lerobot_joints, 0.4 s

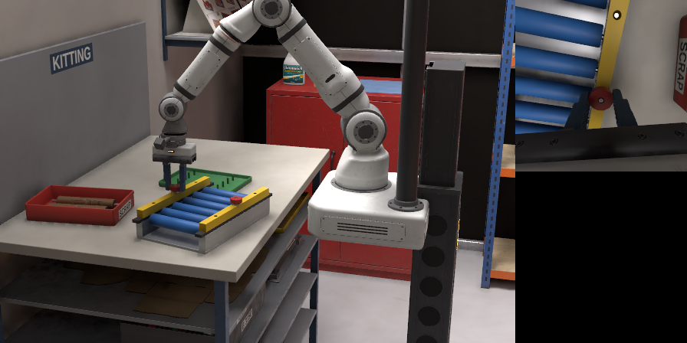R joints -15 33 109 0 38 -77, 552 135 98, 1 0 -100, 100 4 1, 31. Torso joints 548. Base. Camera -233 2004 780, 27 -91 -30, -96 -28 0
{"j1.pos": -15.3, "j2.pos": 32.5, "j3.pos": 108.6, "j4.pos": 0.2, "j5.pos": 38.5, "j6.pos": -76.9, "grip.pos": 28, "t1.pos": 548.4, "forward.pos": 0.0, "left.pos": 0.0, "turn_left.pos": 0.0}

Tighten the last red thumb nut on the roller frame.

{"j1.pos": -15.3, "j2.pos": 32.5, "j3.pos": 108.5, "j4.pos": 0.5, "j5.pos": 38.5, "j6.pos": -20.7, "grip.pos": 18, "t1.pos": 548.5, "forward.pos": 0.1, "left.pos": 0.0, "turn_left.pos": 0.0}
